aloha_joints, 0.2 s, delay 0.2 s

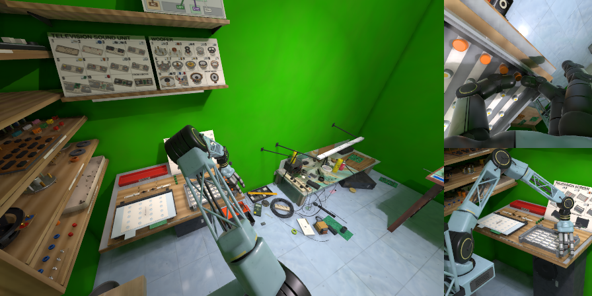R joints -18 55 -44 95 27 55 111, 695 -192 29, -23 -17 -96, -78 -56 29, 8, tips 0 -16 157, 30 95 176, 0 15 160, -30 95 176. Torso joints 505. Base. Camera 21 168 838, 77 -34 -54, -40 -91 0
[-0.306, 0.962, -0.761, 1.651, 0.468, 0.953, 1.935, 0.05, 0.000, -0.016, 0.157, 0.030, 0.095, 0.176, 0.000, 0.015, 0.160, -0.030, 0.095, 0.176, 0.505, 0.000, 0.000, 0.000]

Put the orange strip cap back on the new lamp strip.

[-0.306, 0.961, -0.761, 1.652, 0.468, 0.952, 1.935, 0.09, 0.000, -0.020, 0.157, 0.030, 0.095, 0.176, 0.000, 0.018, 0.161, -0.030, 0.095, 0.176, 0.505, 0.000, 0.000, 0.000]
